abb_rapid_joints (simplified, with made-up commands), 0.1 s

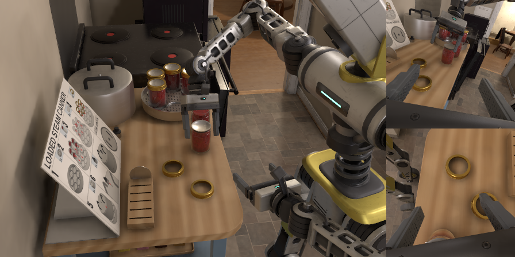R joints 70 98 -91 123 -66 53 -85, 308 -304 120, 13 55 -83, 98 3 18, 88. L joints 54 54 -91 130 -43 10 -84, 278 -27 177, 2 -98 -17, -100 -2 -1, 94. Torso joints 486. Base. Camera 721 654 891, -30 -75 -59, -93 37 1
T_ROB_R: MoveAbsJ [70.1,98.4,-90.8,123.0,-65.8,52.8,-84.8], v10, fine, tool0;
T_ROB_R: g_MoveTo 88.5;
T_ROB_L: MoveAbsJ [54.3,54.4,-91.0,130.3,-43.3,10.0,-84.2], v10, fine, tool0;
T_ROB_L: g_MoveTo 93.8;
Set_torso [486.0];
Set_base [0.0,0.0,0.0];

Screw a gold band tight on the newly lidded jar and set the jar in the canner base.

T_ROB_R: MoveAbsJ [72.0,83.2,-88.3,129.0,-90.9,61.4,-66.9], v800, fine, tool0;
T_ROB_L: MoveAbsJ [54.2,54.4,-90.8,130.3,-43.3,10.1,-84.2], v10, fine, tool0;
